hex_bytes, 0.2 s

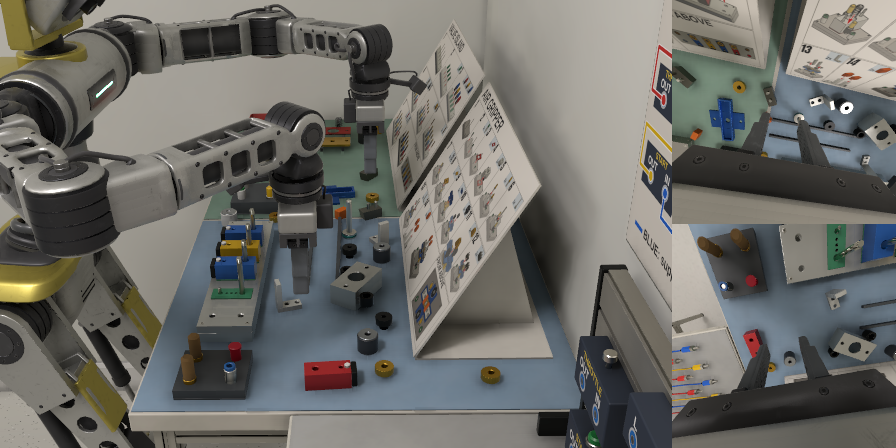R -62 551 915, -1 100 1, -3 -1 100, 41. L 46 549 1298, 0 100 0, -2 0 -100, 39. Base. Camera 676, -1 46 89, 100 3 0

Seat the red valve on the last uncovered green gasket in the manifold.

73B5D083F8157F17CDA03800800800800800800A4E800800800
